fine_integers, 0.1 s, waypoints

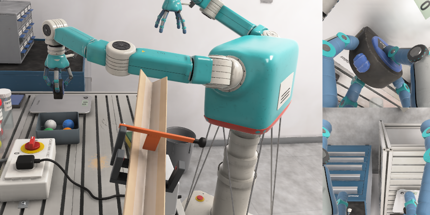R 419 2 287, 0 0 -100, 0 100 0, 126, tips 0 -73 123, 72 0 123, 0 72 123, -72 0 123. L 608 469 91, -1 0 -100, -71 -71 0, 26, tips 0 21 122, 37 0 123, 0 -19 123, -38 0 123. Camera -335 1240 558, 48 -78 -41, -83 -55 8
41913,236,28711,27,-31399,10,12610,0,-7254,12323,7235,0,12329,0,7235,12329,-7236,0,12329,60838,46890,9054,29007,-12020,-79,2593,0,2058,12222,3678,0,12265,0,-1875,12274,-3804,0,12258

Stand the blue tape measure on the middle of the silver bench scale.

41857,214,28749,25,-31409,4,12610,0,-7253,12323,7235,0,12329,0,7235,12329,-7235,0,12329,60830,46963,8671,29015,-12010,-58,1192,0,254,11311,776,-100,11164,0,1002,10517,-914,-100,11168
